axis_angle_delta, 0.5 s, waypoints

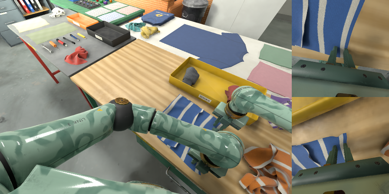R 435 -279 863, 0 -1 -100, -59 -81 1, 20. L 252 -169 863, 0 0 -100, -52 -86 0, 20. Base. Head 10 52. Camera 125 13 1406, 61 11 -79, 17 -99 0

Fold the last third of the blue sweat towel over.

right position: 0.3 0.5 -0.4; rotation: 0.79 0.54 0.29 0.4; gripper: 1.4
left position: 0.3 0.5 -0.4; rotation: -0.02 -0.33 0.94 0.5; gripper: 0.6
base: 0.0 0.0 0.1
